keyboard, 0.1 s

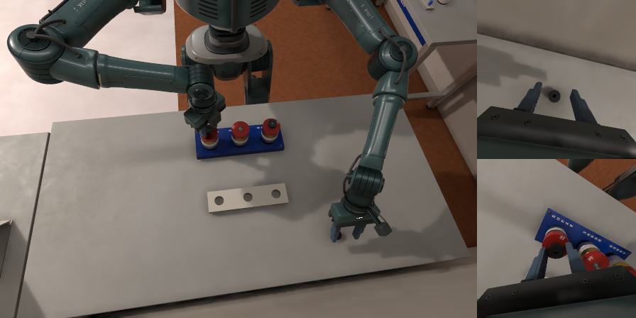R -68 664 384, 1 100 0, 68 -1 74, 36. L 327 726 79, 5 87 -49, -99 -1 -12, 56. Base. Camera 787, 3 92 39, 100 -3 0

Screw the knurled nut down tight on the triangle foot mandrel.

R> x13
